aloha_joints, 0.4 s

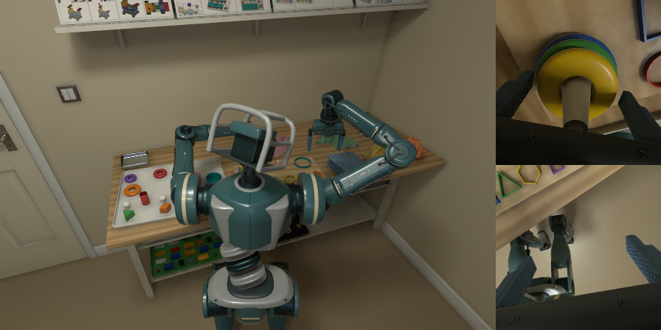R joints 0 122 39 114 -43 106 -138, 285 -303 289, 0 0 -100, 0 -100 0, 110. L joints 107 12 -104 81 -72 83 -42, 482 8 67, 0 0 -100, -95 32 0, 105. Torso joints 249. Base. Camera -686 -4 909, 81 1 -59, 1 -100 -1
[1.860, 0.208, -1.812, 1.421, -1.260, 1.443, -0.737, 0.95, 0.002, 2.135, 0.679, 1.982, -0.752, 1.849, -2.404, 1.00, 0.249, 0.000, 0.000, 0.000]

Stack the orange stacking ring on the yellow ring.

[1.905, 0.204, -1.776, 1.390, -1.222, 1.504, -0.754, 0.95, 0.002, 2.134, 0.679, 1.982, -0.752, 1.849, -2.404, 1.00, 0.249, 0.000, 0.000, 0.000]
